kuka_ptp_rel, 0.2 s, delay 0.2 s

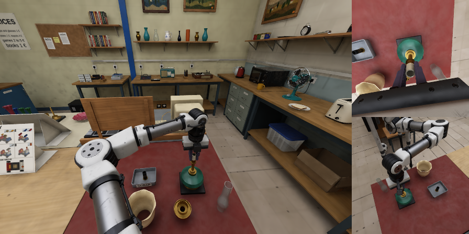R joints -37 98 83 108 -100 -94 -72, 690 -146 1023, 0 0 -100, 0 -100 0, 20. Torso joints 679. Base. Camera 260 -10 1497, 87 -10 -49, -11 -99 0

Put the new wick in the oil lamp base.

PTP_REL {A1 0.14, A2 -0.36, A3 0.40, A4 0.03, A5 0.46, A6 0.26, A7 -0.08}
GRIP(16.8)
